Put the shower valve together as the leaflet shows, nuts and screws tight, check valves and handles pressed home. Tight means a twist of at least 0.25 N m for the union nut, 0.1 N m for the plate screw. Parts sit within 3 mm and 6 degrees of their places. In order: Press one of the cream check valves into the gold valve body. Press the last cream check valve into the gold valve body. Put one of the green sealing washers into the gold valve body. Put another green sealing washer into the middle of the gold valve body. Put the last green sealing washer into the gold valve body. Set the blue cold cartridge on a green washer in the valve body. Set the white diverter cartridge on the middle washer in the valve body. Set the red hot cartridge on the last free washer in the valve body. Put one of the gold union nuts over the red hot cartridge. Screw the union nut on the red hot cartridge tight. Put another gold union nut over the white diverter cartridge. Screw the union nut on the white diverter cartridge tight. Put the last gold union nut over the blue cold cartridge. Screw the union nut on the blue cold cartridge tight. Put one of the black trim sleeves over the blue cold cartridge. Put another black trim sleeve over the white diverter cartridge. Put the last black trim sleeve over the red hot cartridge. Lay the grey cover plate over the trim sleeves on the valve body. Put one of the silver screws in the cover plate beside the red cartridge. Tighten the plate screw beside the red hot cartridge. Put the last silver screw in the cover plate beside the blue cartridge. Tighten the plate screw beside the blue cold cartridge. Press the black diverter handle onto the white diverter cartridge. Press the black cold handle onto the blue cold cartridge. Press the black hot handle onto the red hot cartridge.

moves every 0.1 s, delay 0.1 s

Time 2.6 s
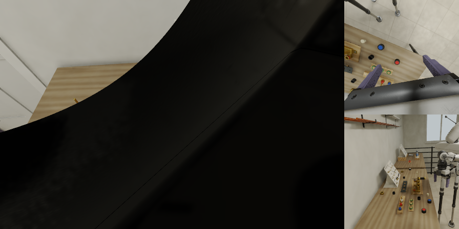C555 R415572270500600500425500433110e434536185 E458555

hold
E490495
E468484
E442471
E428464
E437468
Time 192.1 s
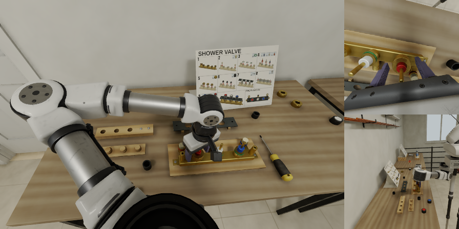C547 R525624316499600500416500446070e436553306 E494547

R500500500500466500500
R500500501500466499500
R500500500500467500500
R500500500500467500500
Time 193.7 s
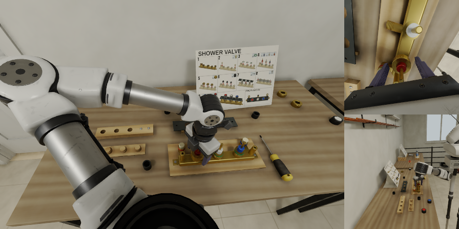C547 R525624316499600500555500417070e440539302 E494547

hold
hold
hold
R500500500500500500496
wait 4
R500500500500500500496
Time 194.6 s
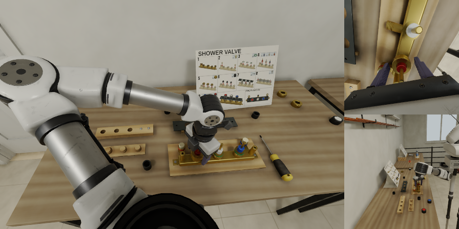C547 R525624316499600500555500417066e440539303 E494547

hold
R500500500500500500496
hold
R500500500500500500496
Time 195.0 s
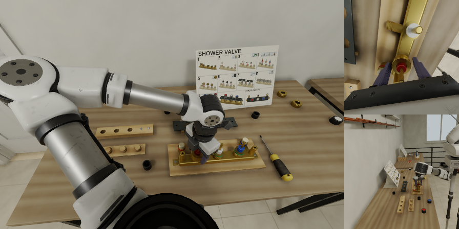C547 R525624316499600500555500417058e440539303 E494547

hold
R500500500500500500496
hold
R500500500500500500496
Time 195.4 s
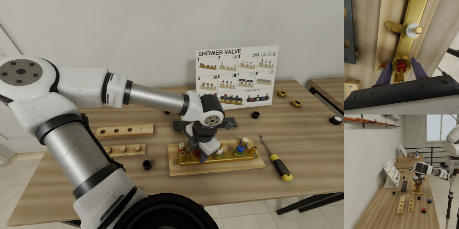C547 R525624316499600500555500417050e440539303 E494547

hold
R500500500500500500496
hold
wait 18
R500500500500504500500
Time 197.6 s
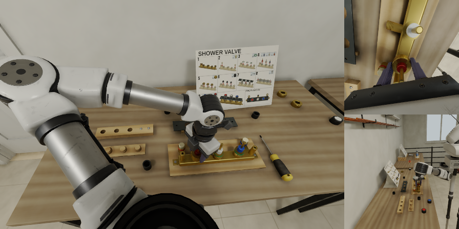C547 R525624316499600500555500417046e440539303 E494547

R500500500500510500500
R500500500500515500500
R500500500500516500500
R500500500500517500500
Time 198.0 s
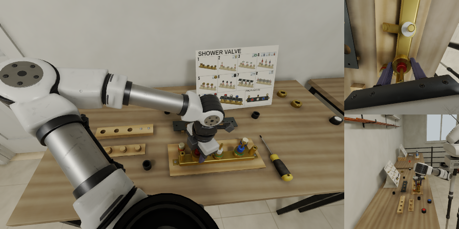C547 R525624316499600500543500409046e440540303 E494547

R500500500500517500500
R500500500500517500500
R500500500500516500500
R500500500500516500500
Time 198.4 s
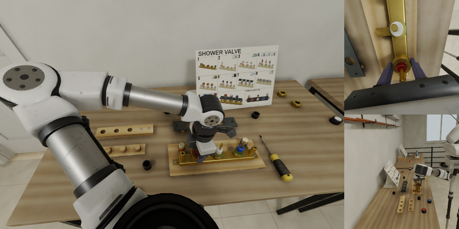C547 R525624316499600500520500402046e439542303 E494547

R500500500500517500500
R500500500500517500500
R500500500500517500500
R500500500500516500500
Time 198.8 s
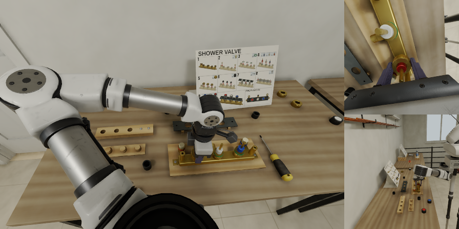C547 R525624316499600500497500400046e438544304 E494547

R500500500500516500500
R500500500500516500500
R500500500500517500500
R500500500500517500500
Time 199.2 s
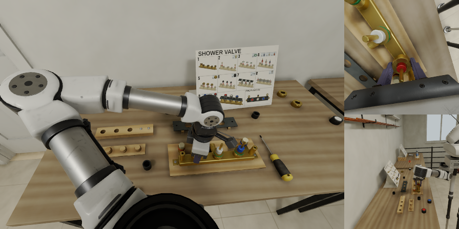C547 R525624316499600501475500403046e438546304 E494547

R500500500500517500500
R500500500500513500500
hold
hold
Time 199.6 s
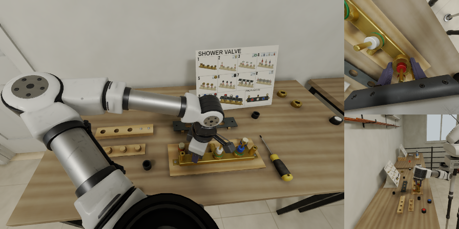C547 R525624316499600501456500410046e437548305 E494547

hold
R500500500500509500500
R500500500500523500500
R500500500500535500500
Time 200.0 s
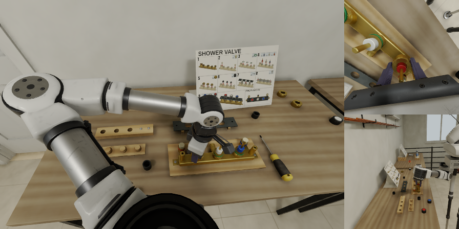C547 R525624316500600501448500414046e437548305 E494547

R500500500500539500500
R500500500499540500500
R500500500499540500500
R500500500500540500500
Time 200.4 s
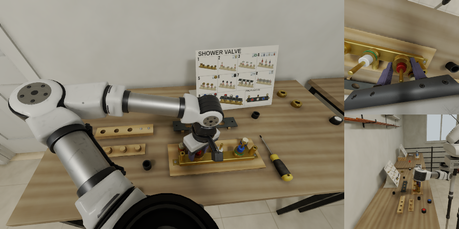C547 R525624316500600500412500453046e436552305 E494547

R500500500500540500500
R500500500500540500500
R500500500500540500500
R500500500500540500500
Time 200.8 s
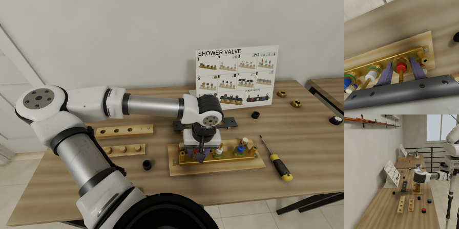C547 R525624316500600500400500507046e435557306 E494547

R500500500500540500500
R500500500500540500500
R500500500500540500500
R500500500500540500500
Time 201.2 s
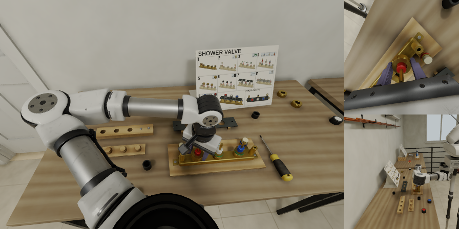C547 R525625316500600500419500559046e435560307 E494547

R500500500500532500500
R500500500500517500500
hold
hold
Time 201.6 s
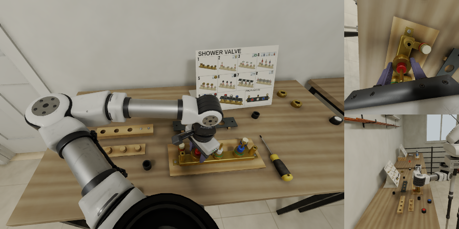C547 R525625316500600500445500583046e435563307 E494547

R500500500500500500524
hold
hold
hold
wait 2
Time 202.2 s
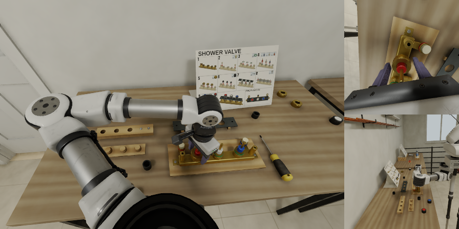C547 R525625316500600500445500583060e435563307 E494547

hold
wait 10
R500500500500493500500
R500500500500481500500
R500500500500471500500
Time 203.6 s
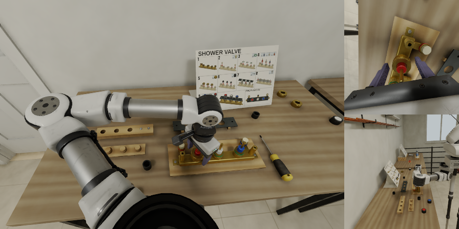C547 R525625316500600500440500580070e435563307 E494547

R500500500500467500500
R500500500500466500500
R500500500500467500500
R500500500500467500500
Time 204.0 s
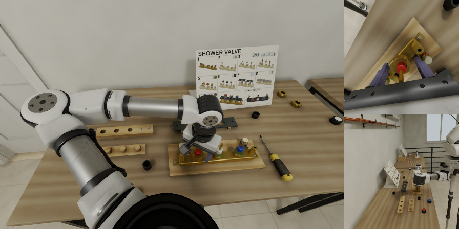C547 R525625316500600500414500550070e435560307 E494547

R500500500500467500500
R500500500500467500500
R500500500500467500500
R500500499500467500500
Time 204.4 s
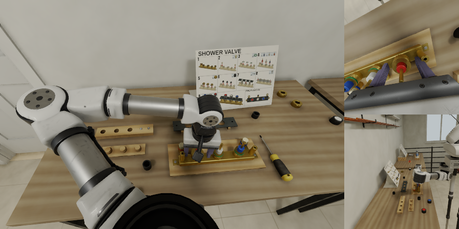C547 R525625316500600500400500501070e435557306 E494547

R500500500500467500500
R500500500500467500500
R500500500500466500500
R500500499500466500500
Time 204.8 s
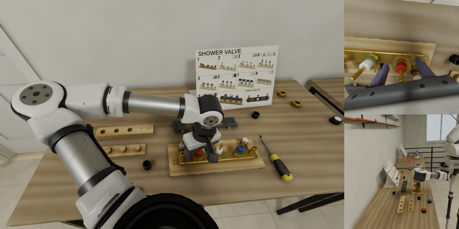C547 R525625316500600500408500461070e436553306 E494547

R500500500500467500500
R500500500500467500500
R500500500500467500500
R500500500500467500500
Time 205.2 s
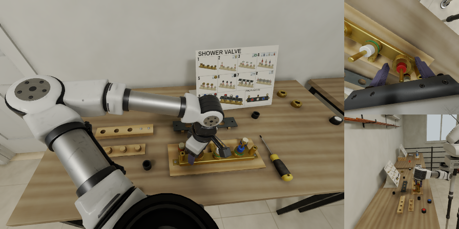C547 R525625316499600500440500420070e437550305 E494547

R500500501500467499500
R500500501500467499500
R500500500500467500500
R500500500500467500500
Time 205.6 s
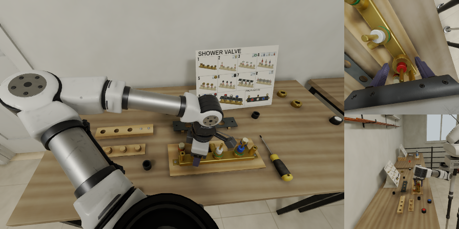C547 R525625316500600500482500402070e437546304 E494547

R500500500500467500500
R500500499500467500500
R500500499500467500500
R500500500500467500500
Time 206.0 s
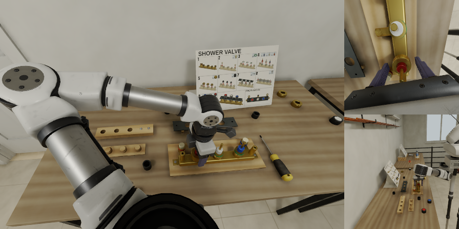C547 R525625316500600500528500404070e439542303 E494547

R500499500500474500500
R500499500500486500500
hold
hold
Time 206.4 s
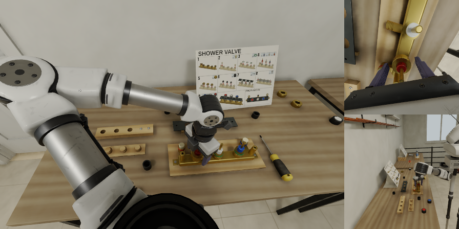C547 R525624316500600500555500417070e440539302 E494547

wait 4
R501500500500500500496
hold
hold
hold
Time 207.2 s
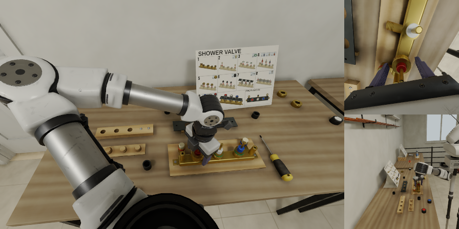C547 R525624316500600500555500417070e440539302 E494547

R499500500500500500496
hold
R500500500500500500496
hold
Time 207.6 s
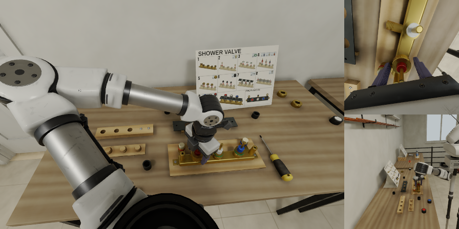C547 R525624316500600500555500417062e440539302 E494547

R500500500500500500496
hold
R500500500500500500496
hold
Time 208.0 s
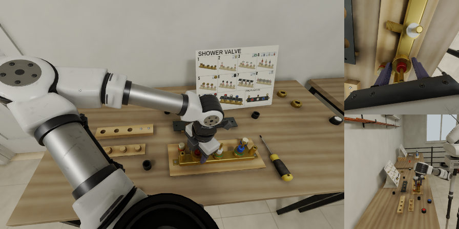C547 R525624316500600500555500417054e440539302 E494547

R500500500500500500496
hold
R500500499500500500496
hold
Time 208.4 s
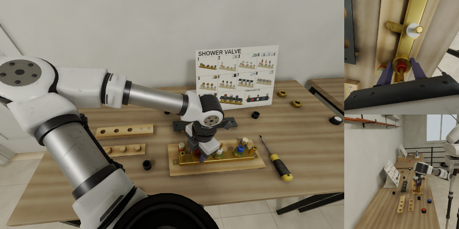C547 R525624316500600500555500417046e440539302 E494547

hold
R500500500
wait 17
R500500500500509500500
R500500500500525500500
R500500500500538500500
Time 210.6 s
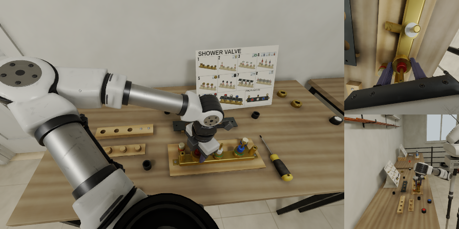C547 R525624316500600500548500412046e440539302 E494547

R500500500500542500500
R500500500500543500500
R500500500500543500500
R500500500500543500500
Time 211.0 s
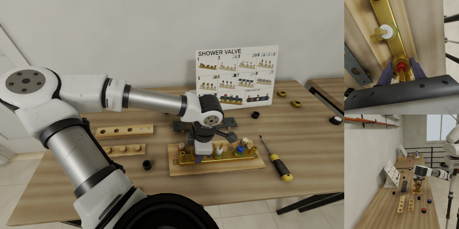C547 R525624316500600500492500400046e438544304 E494547

R500500500500543500500
R500500500500543500500
R500500500500543500500
R500500500500543500500
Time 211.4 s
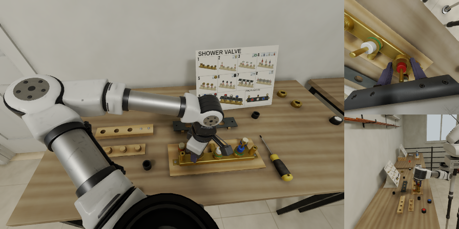C547 R525625316500600500443500418046e437549305 E494547

R500500500500543500500
R500500500500542500500
R500500500500543500500
R500500500500543500500
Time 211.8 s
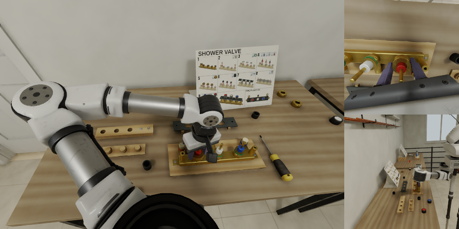C547 R525625316500600500407500464046e436554306 E494547

R500500500500543500500
R500501500500543500500
R500501500500544500506
R500500499500539500500
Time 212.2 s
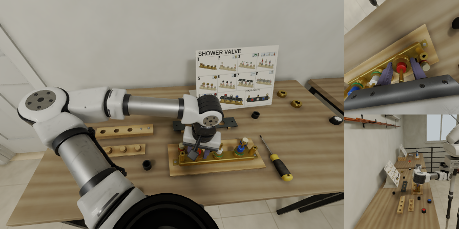C547 R525625316500600500404500528046e435558307 E494547

R500500500500528500500
R500500500500518499500
R500500500500515500500
R500500499500515500500
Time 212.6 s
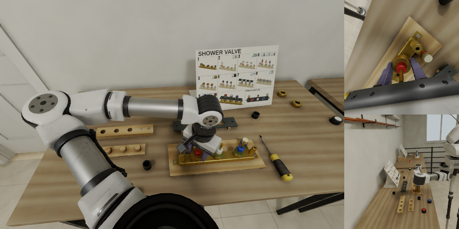C547 R525625316500600500419500559045e435561307 E494547

R500500500500515500500
R500500500500515500500
R500500500500515500500
R500500500500515500500
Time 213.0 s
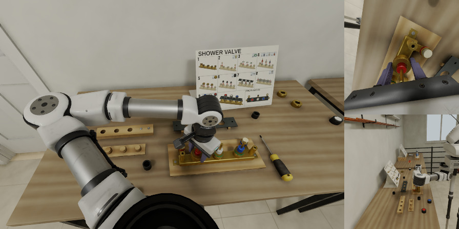C547 R525625316500600500432500574046e435562307 E494547

R500500500500512500500
hold
R500500500500502500500
hold
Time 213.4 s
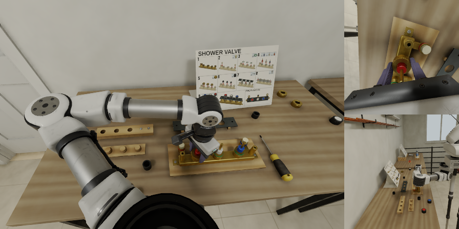C547 R525625316500600500445500583045e435563307 E494547

hold
R500500500500500500525
hold
hold
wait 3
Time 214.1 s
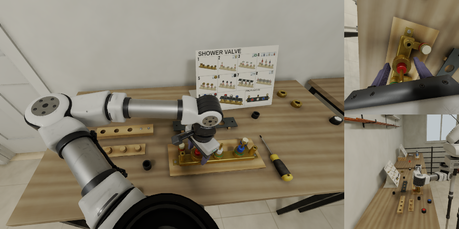C547 R525625316500600500445500583070e435563307 E494547

hold
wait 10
R500500500500493500500
R500500500500481500500
R500500500500471500500
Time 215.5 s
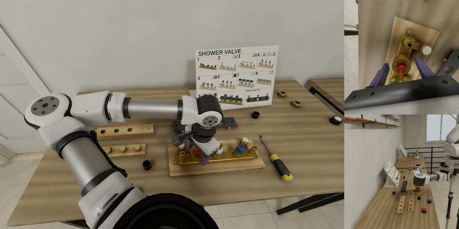C547 R525625316500600500440500580070e435563307 E494547

R500500500500467500500
R500500500500466500500
R500500500500467500500
R500500500500467500500
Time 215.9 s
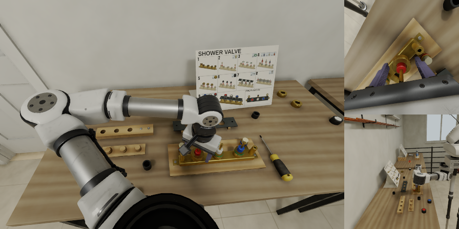C547 R525625316500600500411500545070e435560307 E494547

R500500500500467500500
R500500500500467500500
R501500500500467500500
R500500499500467500500
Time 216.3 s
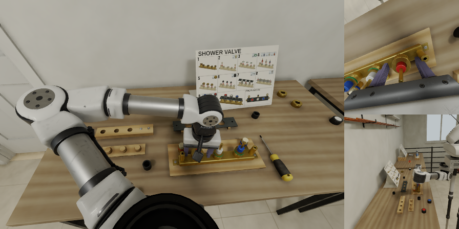C547 R525625316500600500400500501070e435557306 E494547

R500500500500466500500
R500500500500466500500
R500500500500467500500
R500500499500467500500
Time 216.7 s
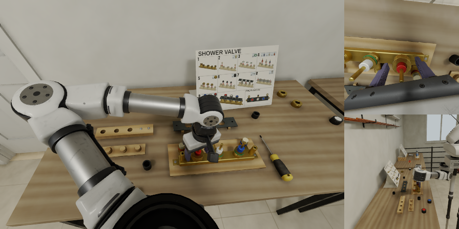C547 R525625316500600500411500455070e436553306 E494547

R500500499500467500500
R500500500500467500500
R500500500500467500500
R500500500500467499500
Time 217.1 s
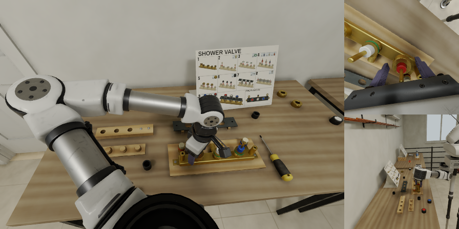C547 R525625316499600500440500420070e437550305 E494547

R500500500500467499500
R500500500500467500500
R500500500500467500500
R500500500500467500500
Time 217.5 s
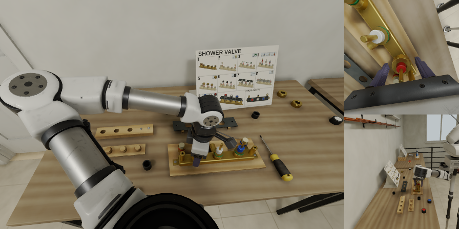C547 R525625316500600500476500403070e437546304 E494547

R499500500500467500500
R500500500500467500500
R500500500500466500500
R500500500500467500500
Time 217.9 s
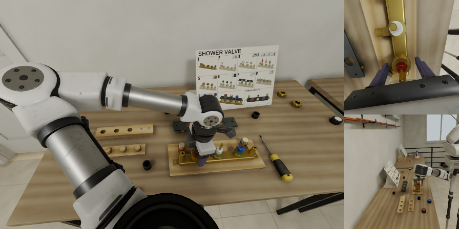C547 R525625316500600500528500404070e439542303 E494547

R500499500500474500500
R500499500500486500500
hold
hold
